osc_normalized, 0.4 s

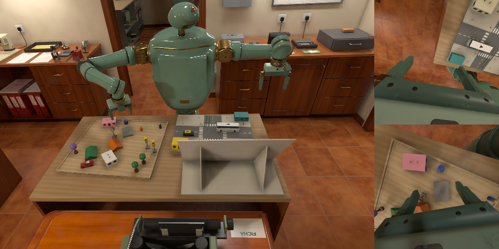R 368 -334 115, -27 -16 -95, -50 87 -1, 90. L 340 458 243, 0 0 -100, 0 -100 0, 110. Base. Camera 1381 78 812, -79 -5 -61, -2 100 -4

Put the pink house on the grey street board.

[-0.260, -0.488, -0.103, -0.053, 0.118, -0.393, -0.64, 0.000, 0.000, 0.000, 0.000, 0.000, 0.000, -1.00, 0.000, 0.000, 0.000]
